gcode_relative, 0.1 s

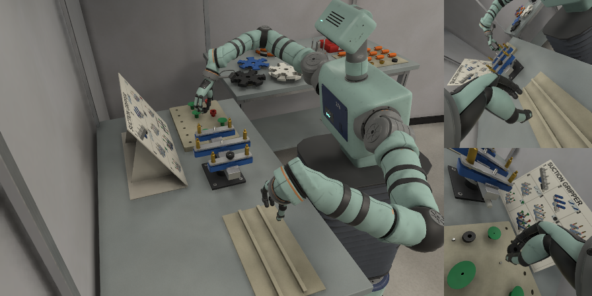R 528 -269 91, 1 0 -100, 80 60 0, 19, tips 13 24 105, 17 56 106, 3 55 105. L 442 356 140, 1 0 -100, -13 99 0, 36, tips 13 -15 104, 18 -64 105, 3 -63 105. Base. Camera 656 911 750, -13 -80 -58, -98 18 -3

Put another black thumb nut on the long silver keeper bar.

T1 G91 G1 X-0.4 Y1.6 Z19.3 A0.0 B0.0 C0.0 S4.6
T2 G91 G1 X-0.4 Y-0.1 Z0.2 A0.0 B0.0 C0.0 S35.9
